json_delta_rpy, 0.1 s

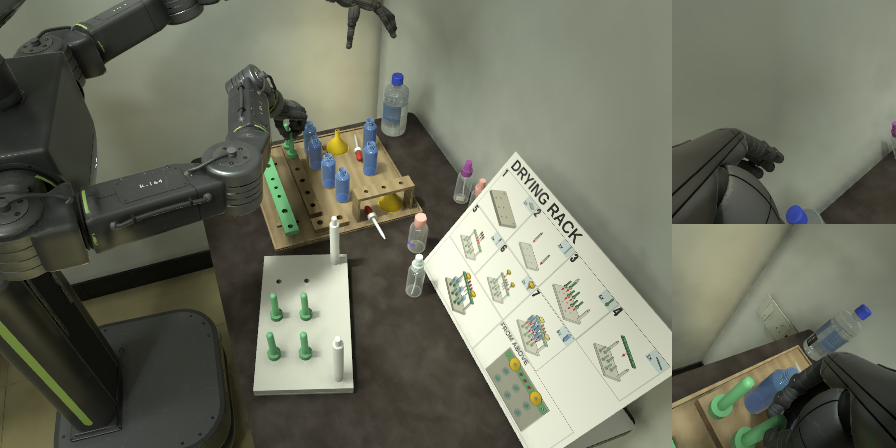R 510 211 96, 0 0 -100, 91 42 0, 5, tips 13 30 104, 20 49 105, 6 47 105, -8 34 48, -18 34 43. L 713 260 281, 14 -28 -95, -98 8 -17, 81, tips 13 10 103, 18 -89 104, 3 -90 105, -11 -90 102, -24 -88 86. Base. Camera 383 -762 875, 15 65 -75, 97 -24 -1

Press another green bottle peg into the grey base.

{"right": {"position": {"x": -1.1, "y": -0.7, "z": 5.5}, "grip": 0.00, "ring": {"ring_x": 0.2, "ring_y": 1.0, "ring_z": -1.5}}}
